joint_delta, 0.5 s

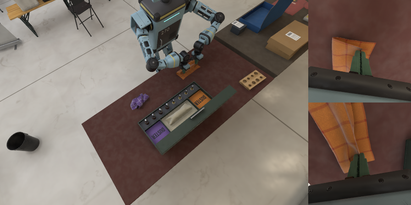R joints 78 25 -92 105 -121 83 -8, 399 -67 847, 9 1 -100, 100 0 9, 2. L joints 83 31 -99 109 62 -77 -8, 393 109 846, 9 0 -100, 100 -1 9, 2. Torso joints 494. Base. Camera 1022 -785 2036, -41 21 -89, 60 79 -9

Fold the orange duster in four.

R495513460590339514600498 L490515467593322479610498 B500500500
